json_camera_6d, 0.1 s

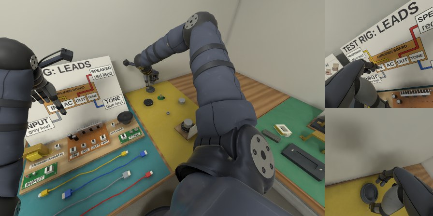R -79 -153 794, 1 72 70, 31 -66 68, 49, tips 15 15 125, 24 79 125, 6 79 125, -10 40 65, -21 39 59. L -380 -13 439, 0 73 68, 78 42 -45, 96, tips 15 12 123, 21 -106 124, 4 -106 125, -13 -107 122, -28 -104 102. Camera 480, 0 -73 -68
{"right": {"position": [-0.079, -0.153, 0.794], "rotation": [-0.950, -0.212, 0.229, 0.312, -0.664, 0.680], "gripper": 0.049, "thumb": [0.015, 0.015, 0.125], "index": [0.024, 0.079, 0.125], "middle": [0.006, 0.079, 0.125], "ring": [-0.010, 0.040, 0.065], "little": [-0.021, 0.039, 0.059]}, "left": {"position": [-0.380, -0.013, 0.439], "rotation": [0.621, -0.535, 0.573, 0.784, 0.423, -0.455], "gripper": 0.096, "thumb": [0.015, 0.012, 0.123], "index": [0.021, -0.106, 0.124], "middle": [0.004, -0.106, 0.125], "ring": [-0.013, -0.107, 0.122], "little": [-0.028, -0.104, 0.102]}}

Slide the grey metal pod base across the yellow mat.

{"right": {"position": [-0.080, -0.150, 0.804], "rotation": [-0.950, -0.209, 0.231, 0.312, -0.661, 0.682], "gripper": 0.050, "thumb": [0.015, 0.014, 0.125], "index": [0.024, 0.079, 0.126], "middle": [0.006, 0.079, 0.125], "ring": [-0.010, 0.040, 0.066], "little": [-0.021, 0.039, 0.060]}, "left": {"position": [-0.381, -0.013, 0.441], "rotation": [0.620, -0.534, 0.574, 0.784, 0.422, -0.455], "gripper": 0.096, "thumb": [0.015, 0.012, 0.123], "index": [0.021, -0.106, 0.124], "middle": [0.004, -0.106, 0.125], "ring": [-0.013, -0.107, 0.122], "little": [-0.028, -0.104, 0.102]}}
